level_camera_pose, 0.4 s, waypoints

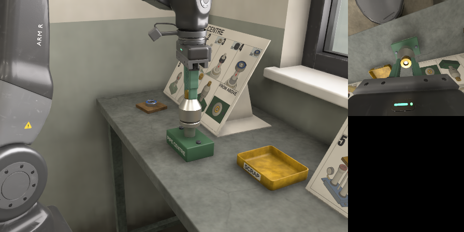R 41 265 775, 0 100 0, -25 0 97, 27. Base. Camera 425, 0 39 92, 100 0 0
R510566444500600500475500597027 B500500500

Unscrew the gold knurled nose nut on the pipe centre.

R510567444500600500420500560000
